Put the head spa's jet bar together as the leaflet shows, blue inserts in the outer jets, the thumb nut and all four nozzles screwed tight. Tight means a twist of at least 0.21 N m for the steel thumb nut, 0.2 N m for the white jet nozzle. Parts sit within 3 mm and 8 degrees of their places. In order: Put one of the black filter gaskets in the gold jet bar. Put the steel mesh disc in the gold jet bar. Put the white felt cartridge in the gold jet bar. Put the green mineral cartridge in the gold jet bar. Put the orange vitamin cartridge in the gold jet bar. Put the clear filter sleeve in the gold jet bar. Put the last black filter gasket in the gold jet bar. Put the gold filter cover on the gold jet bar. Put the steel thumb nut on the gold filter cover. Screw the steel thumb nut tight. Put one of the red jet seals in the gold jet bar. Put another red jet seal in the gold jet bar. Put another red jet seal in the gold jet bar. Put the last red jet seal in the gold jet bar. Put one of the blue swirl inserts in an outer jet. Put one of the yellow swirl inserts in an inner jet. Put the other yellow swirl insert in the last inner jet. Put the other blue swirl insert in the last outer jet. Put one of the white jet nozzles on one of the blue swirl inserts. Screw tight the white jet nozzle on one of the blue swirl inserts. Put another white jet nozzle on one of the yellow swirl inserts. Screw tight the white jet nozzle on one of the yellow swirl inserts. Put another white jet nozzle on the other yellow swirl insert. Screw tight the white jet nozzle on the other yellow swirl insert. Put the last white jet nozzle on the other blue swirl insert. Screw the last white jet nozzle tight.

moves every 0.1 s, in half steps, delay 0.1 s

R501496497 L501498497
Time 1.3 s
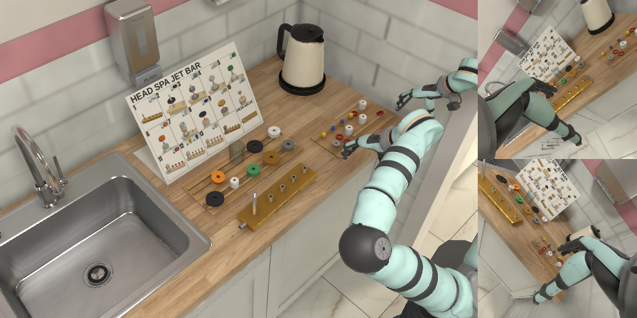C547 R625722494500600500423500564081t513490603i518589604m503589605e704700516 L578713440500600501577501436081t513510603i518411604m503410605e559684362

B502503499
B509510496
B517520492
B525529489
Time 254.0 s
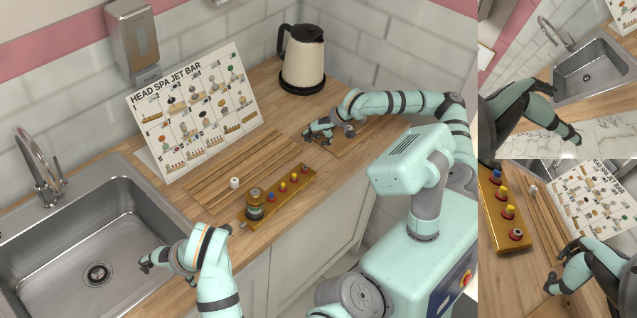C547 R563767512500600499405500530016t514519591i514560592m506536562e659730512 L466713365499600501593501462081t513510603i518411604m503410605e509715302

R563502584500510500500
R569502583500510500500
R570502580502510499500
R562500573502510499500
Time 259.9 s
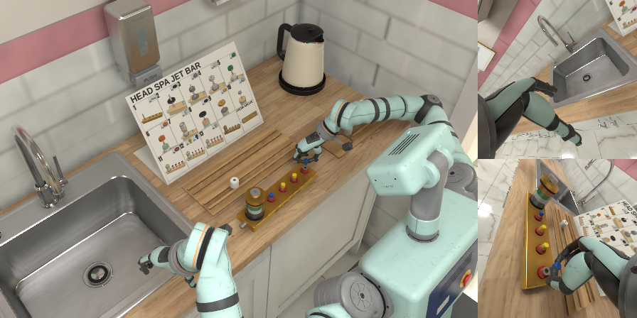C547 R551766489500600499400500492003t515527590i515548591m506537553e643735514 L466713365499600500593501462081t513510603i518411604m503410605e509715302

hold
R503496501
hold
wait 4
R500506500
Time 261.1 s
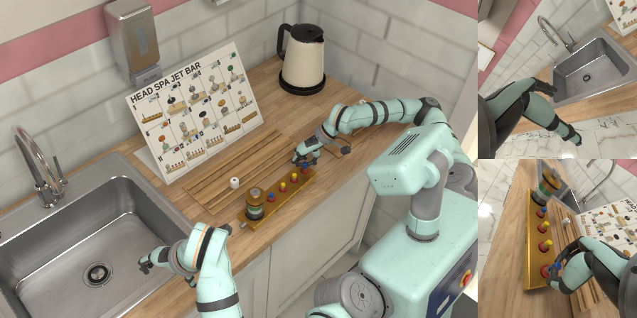C547 R550770489500600499400500492003t515527590i515548591m506537553e643737514 L466713365499600500593501462081t513510603i518411604m503410605e509715302

hold
R502500499
R502498499
hold
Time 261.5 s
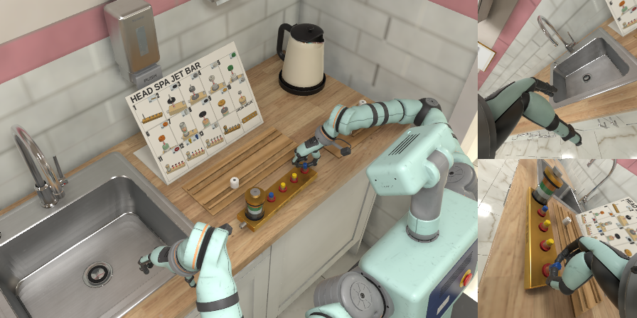C547 R551771489500600499400500492003t515527590i515548591m506537553e643738514 L466713365499600500593501462081t513510603i518411604m503410605e509715302

hold
R502500499
R503504501
R504506500
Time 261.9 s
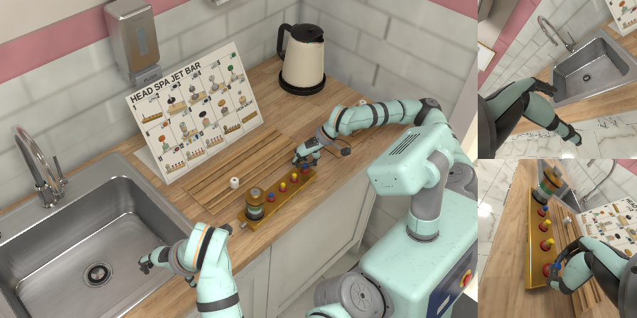C547 R551771489500600499400500492003t515527590i515548591m506537553e643738514 L466713365499600500593501462081t513510603i518411604m503410605e509715302

R504506500t501505498i501494497
R503502501t500502499i500498499
R503498501502498499500t500499500i500501500
Rt500499500i500502500
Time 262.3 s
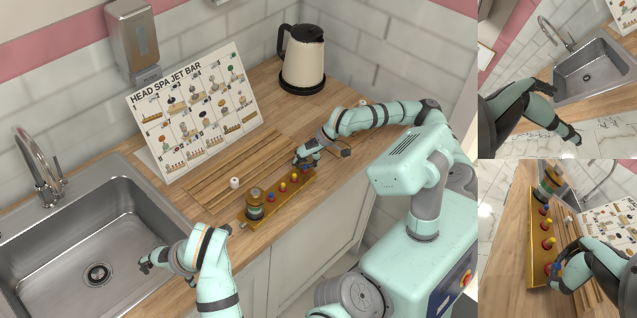C547 R551772489500600499400500492004t515526590i515548591m506537553e643739514 L466713365499600500593501462081t513510603i518411604m503410605e509715302

R503498501500500500500t500498500i500502500
Rt500497500i500502500
Rt499494501i499507500m500500501
Rt499493500i499509500m500499505
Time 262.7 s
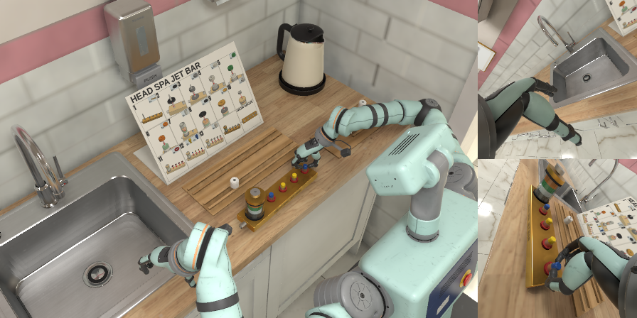C547 R551772489500600500400500491008t514523590i515551591m506537553e643739514 L466713365499600500593501462081t513510603i518411604m503410605e509715302

Rt500497500i499507500m500500505
Rm500500505
Rm499500505
Rt500501500
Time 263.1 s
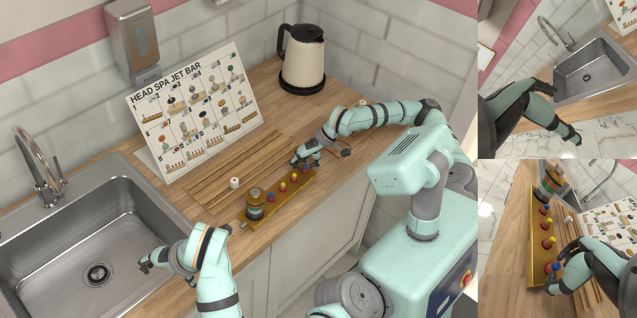C547 R551772489500600500400500491016t514519590i514559591m506537559e643739514 L466713365499600500593501462081t513510603i518411604m503410605e509715302

R504498500
Rm500500501
hold
hold
R502480499
